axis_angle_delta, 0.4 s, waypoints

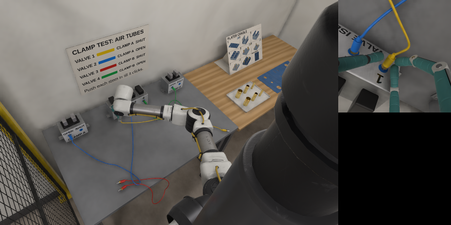R 755 -215 916, 35 1 -94, -6 100 -1, 15, tips 0 -28 199, 6 3 200, -7 3 200. Base. Camera -12 76 1955, 47 -42 -78, -59 -81 8

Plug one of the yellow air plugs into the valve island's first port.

position: -1.4 -0.1 0.1; rotation: -0.03 0.36 0.93 13.6; gripper: 0.0; thumb: 0.0 0.9 0.0; index: -0.3 -0.2 0.0; middle: 0.5 -0.2 -0.1
base: 0.0 0.0 0.0
